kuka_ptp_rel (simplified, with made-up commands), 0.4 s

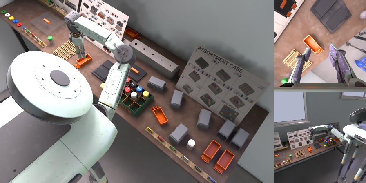R joints -14 112 -87 84 -68 95 143, 517 473 140, 0 0 -100, -70 -72 0, 56. Torso joints 588. Base. Camera 35 -426 1143, 41 37 -83, 67 -74 0

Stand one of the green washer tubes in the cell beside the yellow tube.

SET_base({forward -8.5, left 76.3, turn_left -0.05})
